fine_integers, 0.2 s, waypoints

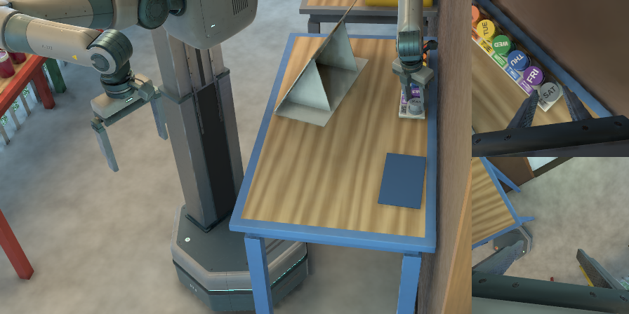R 410 -532 459, 0 0 -100, 0 -100 0, 128. L 500 435 55, 2 24 -97, 100 -8 0, 58. Base. Camera 1394 -998 1356, -59 44 -67, 67 73 -11
40999,-53192,45879,-31400,-3,30,12800,49961,43543,5520,-21788,-20146,-2612,5785,0,0,0

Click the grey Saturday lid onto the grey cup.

41020,-53180,45880,-31405,-6,24,12800,49897,43636,6440,-21809,-20139,-2628,5785,-2,8,-3
